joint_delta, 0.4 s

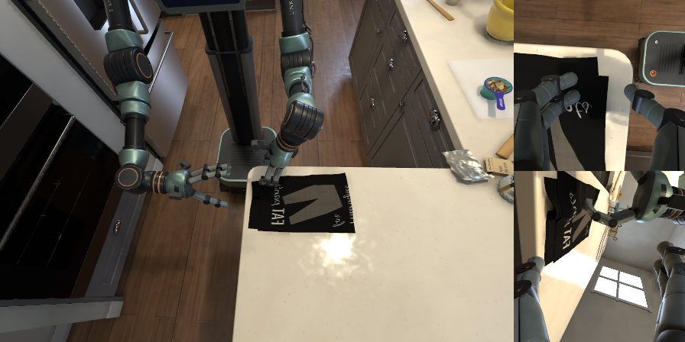R joints 48 -9 27 74 -80 -119, 617 87 1026, -2 98 -21, -28 20 94, 126, tips 0 -75 145, 12 74 147, -12 74 147. L joints 22 8 91 32 -108 9, 534 196 973, 6 -39 -92, -100 -2 -5, 53, tips 0 38 146, 12 -33 147, -12 -31 146. Torso joints 829. Camera 859 242 1586, -47 -11 -88, -6 99 -9

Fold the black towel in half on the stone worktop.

R541459396521541556500t500499500i500500500m500500500 L478511506554514507486t500492500i500508500m500508500
